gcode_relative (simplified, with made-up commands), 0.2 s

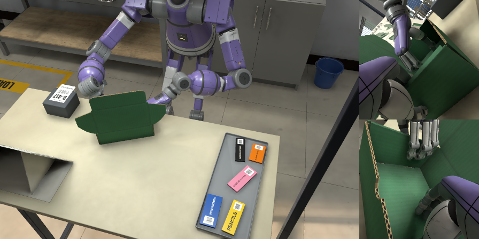R 566 -156 818, 1 0 -100, 28 96 0, 44, tips 15 17 124, 21 77 126, 4 76 125, -12 76 122. L 519 -8 843, 42 -6 -91, -49 83 -28, 4, tips 16 -40 122, 21 -58 124, 4 -61 125, -12 -64 121. Base. Camera 1414 398 1916, -64 -20 -74, -28 96 -2

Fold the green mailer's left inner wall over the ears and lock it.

T1 G91 G1 X0.0 Y0.0 Z0.0 A0.0 B0.0 C0.0 S44.1
T1 M100 (thumb) 0.3 0.9 -0.2
T2 G91 G1 X0.1 Y-1.4 Z-1.0 A2.8 B1.0 C0.4 S0.0
